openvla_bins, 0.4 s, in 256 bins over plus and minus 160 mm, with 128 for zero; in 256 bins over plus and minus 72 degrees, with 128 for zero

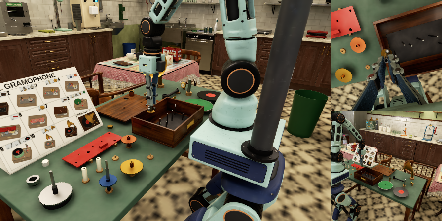R -57 -43 909, -4 91 41, 53 -33 78, 9. Base. Camera 530, 3 -91 -42

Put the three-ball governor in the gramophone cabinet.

159 111 179 128 128 128 1 128 128 128
